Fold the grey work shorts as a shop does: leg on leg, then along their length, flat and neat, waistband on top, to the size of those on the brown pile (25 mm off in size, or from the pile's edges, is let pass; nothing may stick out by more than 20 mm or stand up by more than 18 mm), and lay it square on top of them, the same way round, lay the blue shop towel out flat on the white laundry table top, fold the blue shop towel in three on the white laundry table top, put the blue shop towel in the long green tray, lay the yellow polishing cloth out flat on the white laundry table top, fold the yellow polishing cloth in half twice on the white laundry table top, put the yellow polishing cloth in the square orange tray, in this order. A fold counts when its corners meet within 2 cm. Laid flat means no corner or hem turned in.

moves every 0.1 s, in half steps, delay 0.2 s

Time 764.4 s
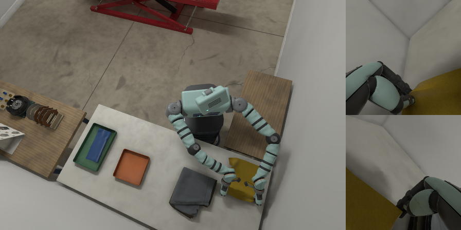C568 R549886245493599487461485409000t512552597i516531600m504532602e502828314 L604886228503597477491524597000t513474603i517465603m504465603e630826326

hold
R495494506 L495496504
R494494508 L494496503
hold
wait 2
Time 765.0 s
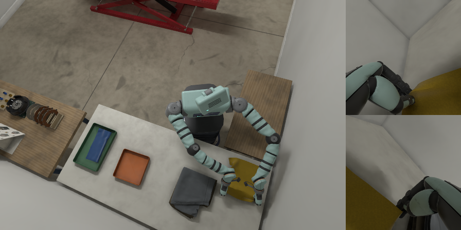C568 R549885246493599487461485409000t512552597i516531600m504532602e500828313 L604886228504597477491524597000t513474603i517465603m504465603e630826326

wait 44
R494492499497500501500t505513491i499490494m501496497 L496494498i497517489m501508495
R493488496495500502500t503502498i500499499m500503500 L497490492t503477492i498508495m500501498
R492484494495500502500t502482505i502516504m498516503 L497488489t501492498i500491501m500488501
R492480494492500503500t501471507i502526505m499524504 L495486488t500501501i500482503m500482502e480492483
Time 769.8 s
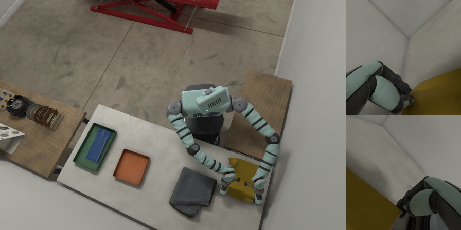C568 R549885245493599486461485409000t512552597i517531601m504532602e500828313 L603886228504597477491524597000t513474603i517465603m504465604e630826326

R494476495492500503500i501529505m499526505 L495484488t500504501i500483501m500484501
R494476495492500503500t500471508i501523504m499522505 L493482487t500506502i499487501m500490501
R491476495t501473508i501522506m500512503 L494480486498500499500t500503501i500495500m500496500
R491476495495500502500i500514503m501504501 L496480487496502498500i500499500
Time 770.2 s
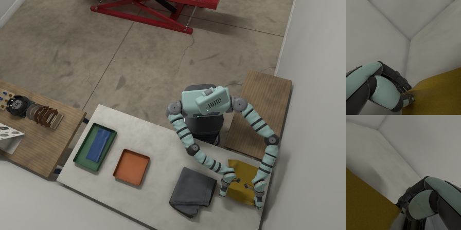C568 R548882243491598481462479410000t512547597i517537600m503546602e500826313 L603884225503597477491523597011t513473604i518449605m503449605e627824324

R494474495494500503500t501493501 L494478486i500501500
R494474495494500503500i500501500 L494478486497502501500
R495480497496500500500 L494482490
R493486501496500500500 L494486495498500499500
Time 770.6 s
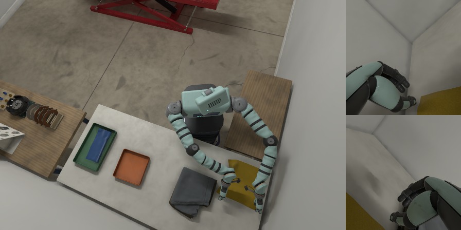C568 R547877241489597477462474411025t513521604i518558605m504558605e499824312 L602880221504597476492525597018t513476605i518445605m503445605e624823322

L496490498498500499500
R496496503500500500500
hold
hold
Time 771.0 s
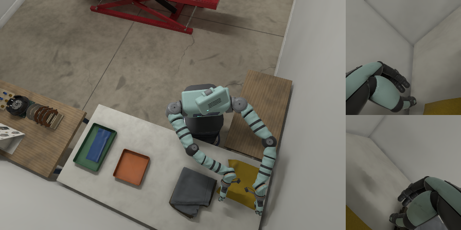C568 R546874240488596474462471412026t513520604i518559605m504558605e499823312 L601878218503597474493526596018t513476605i518445605m503445605e622823321

R506490523500494500500 L504492522498500499500
R515484544498486499500e479474489 L512486542
R525482565497478501500 L518482561497498501500
R532484578497474501500 L524482576
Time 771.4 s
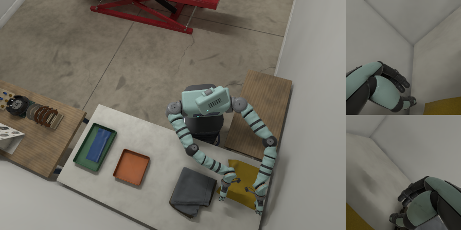C568 R547874241489596474464472411026t513520604i518559605m504558605e498822311 L602877220504596474493526596018t513476605i518445605m503445605e624822322

R532486578498472499500 L525484577498500499500
R529490574500472500500 L524488576498500499500
R525490569499472502500 L523492573500498500500
R522490566499472502500 L522496570500498500500
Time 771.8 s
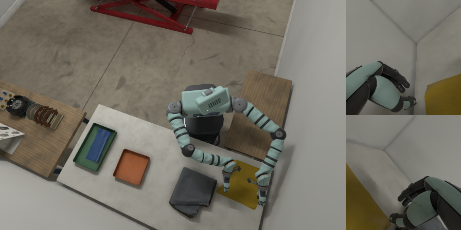C568 R554871256494595470482469407026t513520604i518559605m504558605e492815309 L608874234504596471492529595018t513476605i518445605m503445605e638819333

R521496567498472499500e494486499 L523500568e532486551
R522502570498472499500 L524500567
R521508567500472500500 L527504564
R519512564500472500500 L528508562
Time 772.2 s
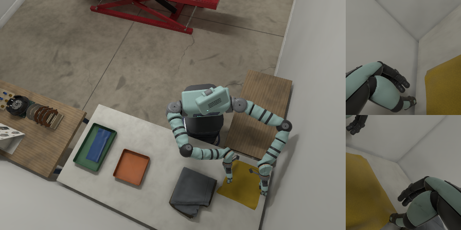C568 R560871271500595468502468405026t513520604i518559605m504558605e489811309 L613874249505595470491530595018t513476605i518445605m503445605e648816345

R518516561498472499500 L528512560
R517520558498472499500 L527512557
R516524556500472500500e503514499 L526516554
R513526552500474500500 L525520551
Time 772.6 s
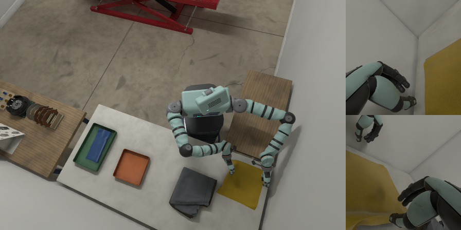C568 R565874284507594467523466409026t513520604i518559605m504558605e489812309 L620876262505595470491530595018t513476605i518445605m503445605e654813357

R510520541499478497500 L517516541
R508514527499484497500 L510510528
R502506513 L503504515
hold
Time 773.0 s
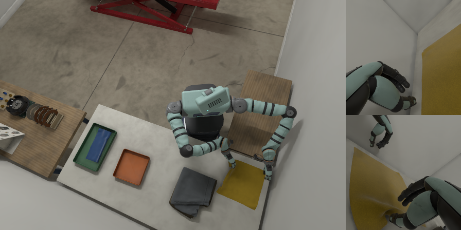C568 R569879295514594468540465415026t513520604i518559605m504558605e489815308 L626880273505595470491530595018t513476605i518445605m503445605e657812366

hold
R498496504
hold
hold
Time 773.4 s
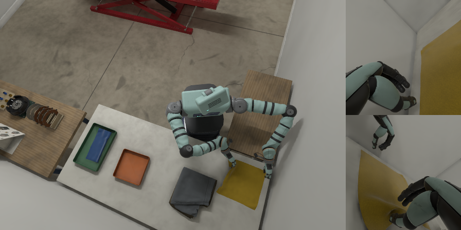C568 R570881296515594469542465416026t513520604i518559605m504558605e489816308 L627881275504596471491529595018t513476605i518445605m503445605e657812367

hold
R498498499 L497496501
L498496499
hold
hold
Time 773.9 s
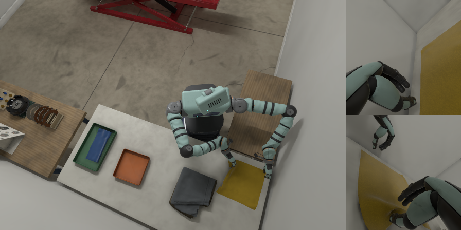C568 R570881296515594469542465416026t513520604i518559605m504558605e489816308 L627881274504596471491529595018t513476605i518445605m503445605e657812367

R499496502
hold
R499504502 L498504504
R498516504 L498518504
R499524506e510514503 L501526503
R499528506 L501528503
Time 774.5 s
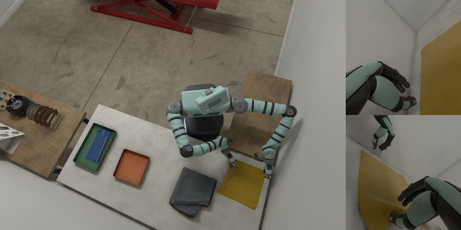C568 R570881296515594469542465416026t513520604i518559605m504558605e489817308 L627882274504596471491529595018t513476605i518445605m503445605e657812367

R499528506 L499528502
R499526506 L498528504
R497518505 L498520504
R497508505
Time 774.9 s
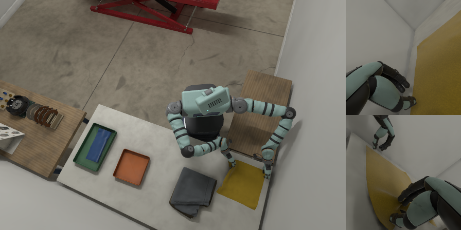C568 R570888297515594469542465416026t513520604i518559605m504558605e491821309 L627888274504596471491529595018t513476605i518445605m503445605e657816365

hold
Rt500497501
Rt500496501 Lt500502500
Rt500495501
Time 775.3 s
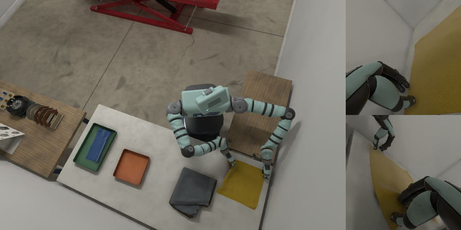C568 R570890298515594469542465416023t513523604i518559605m504558605e492823309 L627891275504596471491529595017t513474604i518445605m503445605e657818364

R497500501 Lt499503500
R495500504500502500500t500494501
R495500509500506500500t500493501 Lt499503501
R495502518500508500500 L498500504t499503501
R496502521500508500500t500492501 L499502506
R499502520500510500500 L502500505t500504501
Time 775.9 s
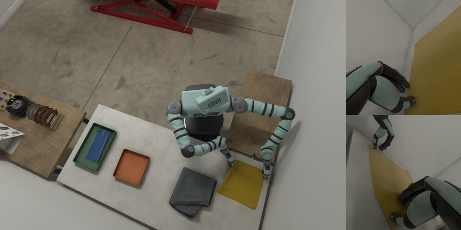C568 R570890298515594468540465415023t513523604i518559605m504558605e492824309 L627891275504596471491529595017t513475604i518445605m503445605e657818364

R501502521500510500500t500491502 L503500506t500506501
R502502522500508500500t500490502e522506509 L503500508
R505502521500508500500 L504500513t499507501
R505502521499510502500t501488501e517522511 L509500518
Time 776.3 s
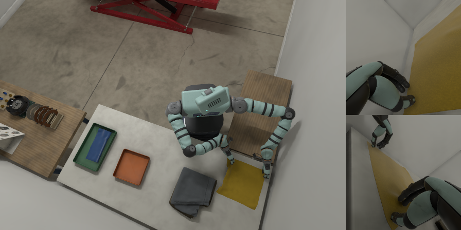C568 R569890302512594467534465413023t512523604i518559605m504558605e495826310 L627891276504596471491529595015t513473604i518445605m503445605e657818365

R507502522500510500500e514534512 L513500523t498508501
R510502523500508500500t502488501e516534513 L516502526t498508502
R510504519500508500500 L517502524
R510504515500506500500t502489501 L513504518
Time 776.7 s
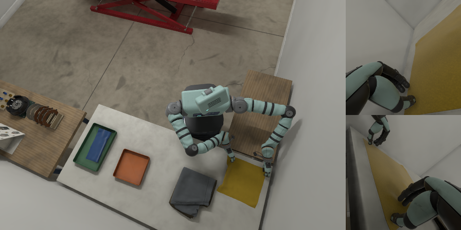C568 R571890306510594467529465411025t512521604i518559605m504558605e498829312 L629891279504596471491530595017t514474604i518445605m503445605e658816368

R506506510500504500500 L508504511t497509501
hold
L503504504t496510501
Rt503488502
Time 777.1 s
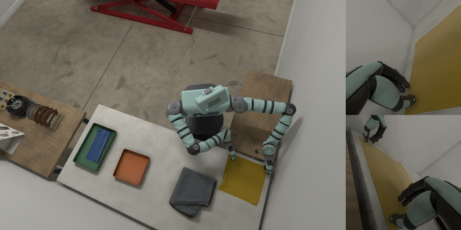C568 R573890309508594466524465410025t512521604i518559605m504558605e501832314 L632891282504595471491530595016t514474604i518445605m503445605e658814371

Lt496510502
R501504503t504486501i500502500m500502500 L502502501t496513501i500498500m500498500
R499486502502502501500t504479500i500508500m500508500 L500486500502502501500t496520501i500492500m500492500
R498464499504504500500t504474499i500511500m500511500 L500468500504504500500t496527499i500487500m500487500
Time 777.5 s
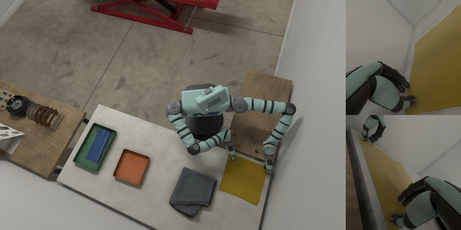C568 R573890309508594466524465409025t512521604i518559605m504558605e501832314 L632891283504596471491530595017t514475604i518445605m503445605e658814371

R498450495504510500500i500508500 L496452495505508498500t497524497i500488500m500488500
R495450493507516499500t498501500 L489446490507512499500t501504499
R492456485509520500500t497510500 L485452485507514499500t503493500
R491464477511524501500t498511500 L484460483507516499500t503490501
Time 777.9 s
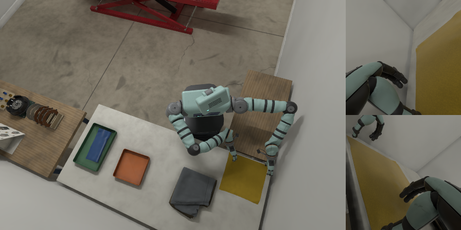C568 R573883308506595469519469407059t516497604i518569605m504569605e501829313 L632884282503597474496526597056t510501603i518432605m503432605e658810373

R490470472512524499500 L483470480509518500500
R487472468510524498500 L482474475510518498500
R485474465509526500500 L477474470510518498500
R481478463509526500500 L476476467508516497500t500499500e486492457
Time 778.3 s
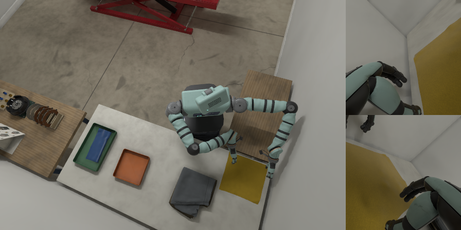C568 R572875303502597477502477403049t513508604i518569605m504570605e501825313 L629877277501598481508519598049t513492604i518431605m503430605e657807371

R479482458510526498500 L477478463508516497500
R478484452510526498500 L477480458510518498500
R476486447509524500500 L471486456509518500500
R476490442509524500500 L468490454507518499500
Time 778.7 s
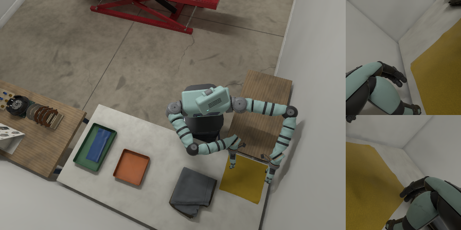C568 R568871294498599485482485403049t513509604i518569605m504570605e500822312 L625872269501599488521512597048t513491604i518431605m503430605e654805363

R480492451509520500500 L473492461505514498500
R485494465505514498500 L481496472504508500500
R489496483501508498500 L489496487503504499500
R495498497500502500500
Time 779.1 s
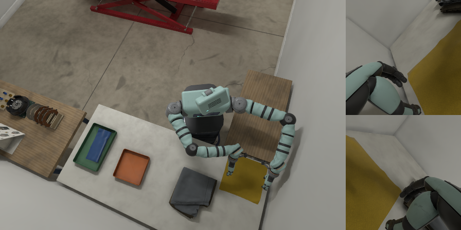C568 R563870283496600493466492406049t513509604i518569605m504570605e498821312 L619871260500600493533506594048t513491604i518431605m503430605e650807352

hold
hold
hold
L497498501
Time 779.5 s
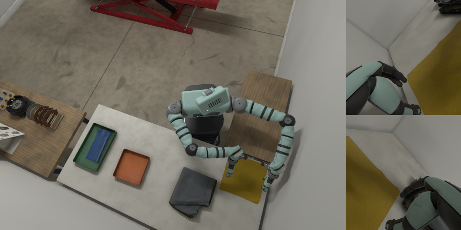C568 R563870281496600493464493407049t513509604i518569605m504570605e498821312 L618871259500600494534505594048t513491604i518431605m503430605e649808349

hold
hold
hold
hold
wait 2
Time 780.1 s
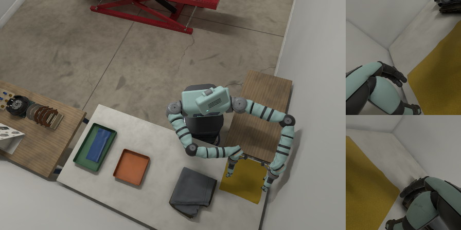C568 R563870281496600493464493407049t513509604i518569605m504570605e498821312 L618871259500600494534505594048t513491604i518431605m503430605e649808349

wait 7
R498508504 L498508504
R500524504501502498500 L500524504501502498500
R501540507503502499500 L500540504503502499500
R500550509504502500500 L498548504504502500500
R498554508505502498500 L499552506504502497500
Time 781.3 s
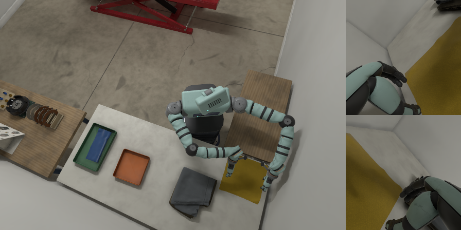C568 R563874282497600494464493407049t513509604i518569605m504570605e499823312 L619875259500600495534505594048t513491604i518431605m503430605e649809349

R498550508504500497500 L501550507504502497500
R498538508 L499538506
R499522506501502498500 L499522506501500498500
R498508504 L500508504501500498500
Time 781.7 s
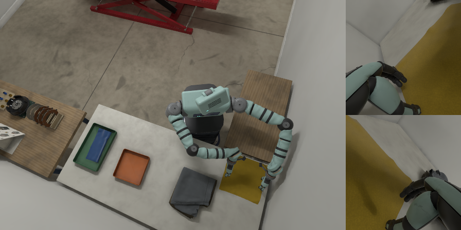C568 R563886283497600498463497407049t513509604i518569605m504570605e500830313 L619887260501600498536501593048t513491604i518431605m503430605e648814346

L498500504
hold
hold
hold
hold
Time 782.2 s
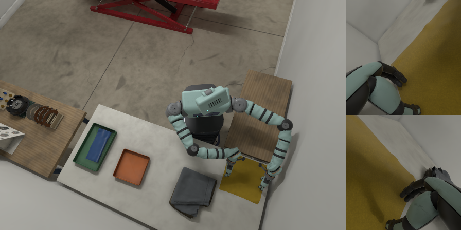C568 R564889283498600498462497408049t513509604i518569605m504570605e500832313 L619890260502600499536500593048t513491604i518431605m503430605e648816345

R498502504 L497502501
R500508504 L499508502
R501512503 L498510504
R502510501 L498510504
R502504501
hold
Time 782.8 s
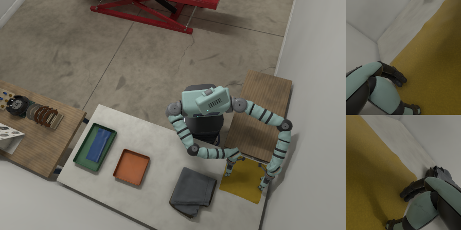C568 R564891283498600498462497408049t513509604i518569605m504570605e501834314 L619892260502600499536501593048t513491604i518431605m503430605e648817345

Rt501500501
R497504501500500500500
hold
R499504502
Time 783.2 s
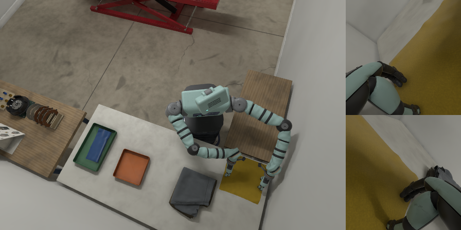C568 R564891283498600498462498408048t512509604i518569605m504570605e501834314 L619892261502600499536500593047t512491604i518431605m503430605e647817345

Rt501503500i500497500m500497500 Lt501497500i500503500m500503500
Rt501508500i500492500m500492500 Lt501491500i500508500m500508500
Rt501512500i500488500m500488500 Lt501488500i500512500m500512500
Ri500495500m500490500 Lt501497500i500501500m500501500
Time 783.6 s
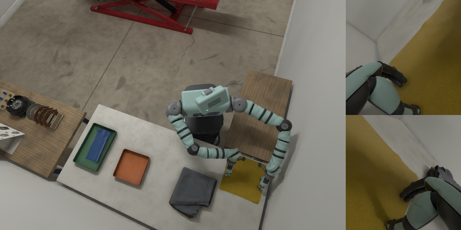C568 R564891284499600499462498407046t512510604i518568605m504568605e501834314 L619892261502600499536500593046t512490604i518432605m503432605e647817345

Rt501510500i500495500 Lt501491499i500504499m500501499
Rt501503499i500496499m500499499 Lt501485497i500508498m500503499
Rt501509498i500491498m500497499 Lt501482497i500511498m500506499
Rt502516496i499488497m500494498 Lm500505499
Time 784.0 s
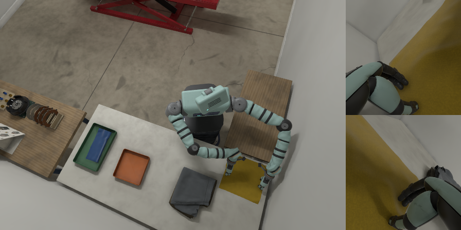C568 R565891284499600499462498407029t512517605i518559605m504557605e501834314 L619892261502600499536500593031t513483604i518440605m503438605e647817345

Rt502516497 Lt501492498i500505499m500505499
Rt502512497i500493498m500495499 Lt500494499i500505499m500505500
Rt501505499i500496499
Rt500501500i500498500 Lm500504500
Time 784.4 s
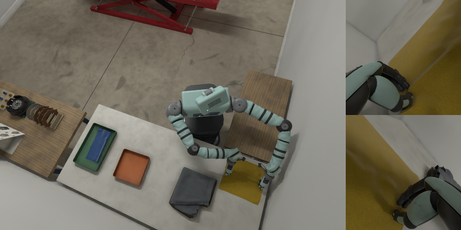C568 R564892283498600499462498408008t513529602i517548603m504552603e501834314 L619892260502600499536501593009t514468601i518449603m503444603e648818345

Rt500498501i500500501m500500501 Lt500501501i500501501
Rt499496502i500501502 Lt500504502i500499502m500501501
Rt499495502i500502501m500500501 Lt500504502
Ri500502501 Lt499504501
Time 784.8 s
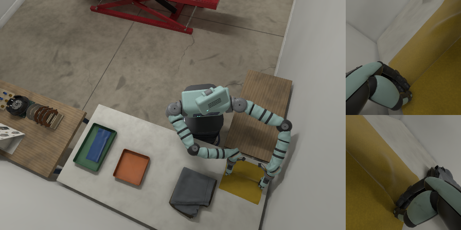C568 R564892283498600498462497408004t514531602i517545603m504550603e501834314 L619892260502600499536501593003t514466602i518452603m503448604e648817345

Rt500496501m500499501 Lm500501501
Rt500495502 Lt500503501
Ri500502501m500500501 Lt500503501i500498500
hold
Ri500500501
Lt500503501i500499501
Lm500499500
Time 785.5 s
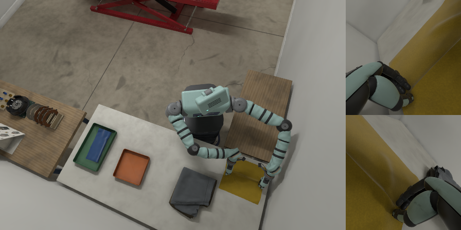C568 R564891283498600498462497408007t513529603i517547605m504549605e501834314 L619892260502600498536501593007t513470603i518450604m503449605e648817345

Rt499497501m500499500
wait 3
R496502503503500499500 L498502504503500499500
Rt499494501i501505501m499504501 L498502504505500498500t500506501i500495501m500496501
R497504501505500498500t499487501i501514501m499513501 Lt500513501i500487501m500489501
Rt500483500i500521500m500519500 L498504504504500497500t500518500i500482500m500485500
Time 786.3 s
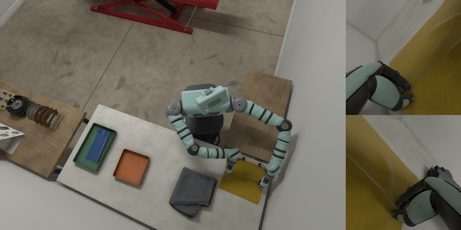C568 R564891283499600499462498408008t513528604i517547605m504549605e501834314 L619892260502600499536500593009t513471604i518450605m503448605e648817345

R496504500503500499500t500484500i500521500m500518500 Lt500516500i500482500m500485500
Rt500488500i500519500m500515500 Lt500512500i500484500m500487500
Rt500495500i500515499m500511500 Lt500505500i500488500m500490500
Rt500499500i500511499m500508500 Lt500501500i500491499
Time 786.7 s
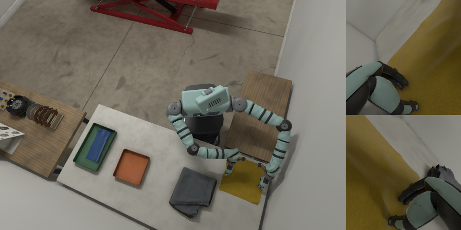C568 R564891284499600501462500407037t513513604i518562605m503564605e500834314 L619892261503600501536498593038t513487604i517437605m503435605e647817344

Rt500501500i500508499
Ri500503500m500503501 Lt500499500
Rt500503500i500498501m500503501 Li500502501
Rt501509500i500491501m500499501 Lt500494500i500505501m500500501
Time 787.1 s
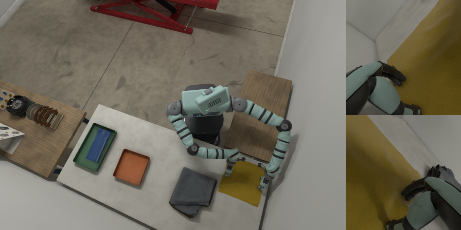C568 R564891283499600501462500407054t513508604i517576604m504573604e500834314 L619892261503600501536498593053t513492604i517425604m503428604e647817344

Rt501515499i500487501m500496501 Lt500489500i500509501m500503501
Rt501517498i500486500m500495501 Lt501484498i500513500m500505500
Rt500512498m500495500 Lt501486498i500512500m500505500
Rt500504499i500492499m500496500 Lt501493499m500505500
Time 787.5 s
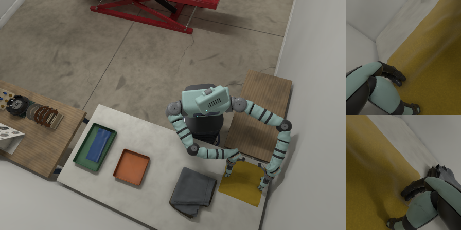C568 R564891283499600501462500408045t513514604i517572605m504571605e500834314 L619892261503600501536498593047t513488604i517427605m503429605e647817344

R500504504t499485501i500504500m500502500 Lt499513501i500497500m500498500
R500504504t499484502i501506501m500504501 Li500494500m500497501
Ri501507501m500505501 Li501493500
Rt500494500i501506500 Li501494500
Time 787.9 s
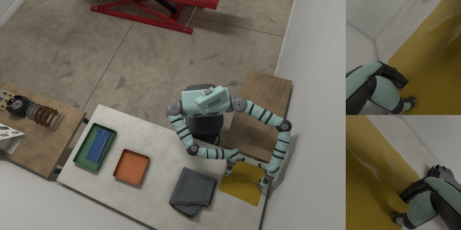C568 R564891283499600500462500408031t513522603i517565605m504566604e500834314 L619892260503600501536498593031t513478603i517435605m503434605e647817344

Ri501506500 Lm500498500
hold
Li500498500m500498501
Rm499503501 Lm500498501
